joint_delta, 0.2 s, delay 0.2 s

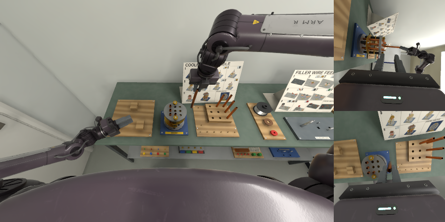R joints 121 36 -115 106 -72 9 -20, 521 -149 1166, 24 0 -97, -2 -100 0, 13. L joints 27 80 -85 107 32 42 -31, 415 197 1050, 48 -88 0, 0 0 100, 28. Torso joints 863. Base. Head 0 56. Camera 127 1 1562, 56 0 -83, 0 -100 0

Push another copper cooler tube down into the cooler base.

R520363527479508545619495 B500500500
